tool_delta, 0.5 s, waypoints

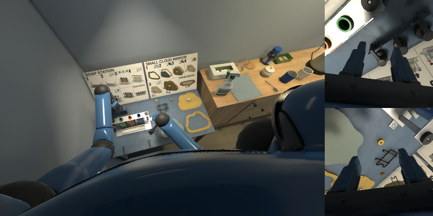R -19 809 323, -8 92 38, -88 -25 41, 68. L -321 806 394, 0 100 0, -84 0 55, 46. Base. Camera 951, 0 89 45, 100 0 0

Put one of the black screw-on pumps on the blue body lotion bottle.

R501423485485474419500 L456515512500499388505 B500500500
